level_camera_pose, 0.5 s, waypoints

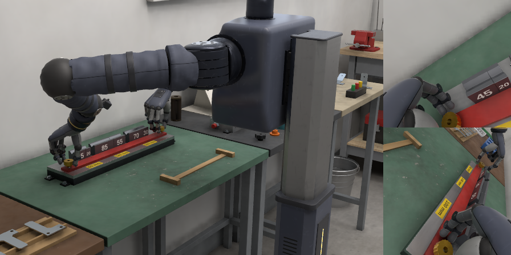R -104 627 1944, -1 100 0, -50 0 -86, 35, tips 15 22 125, 24 72 126, 7 72 125, -10 40 66, -22 39 59. L -364 627 1603, 1 100 0, 88 -1 -48, 35, tips 15 -22 124, 24 -72 126, 6 -72 126, -10 -41 66, -21 -40 59. Base. Camera 689, 0 31 95, 100 -1 0
R474657736499600500450500414035t500500500i500500500m500500500r500500500l500500500 L409657651501600500588499452035t500500500i500500500m500500500r500500500l500500500 B500500500

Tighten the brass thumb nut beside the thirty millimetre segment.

R474657736499600500555500416035 L409657650500600500583500556034r500500499l500500499
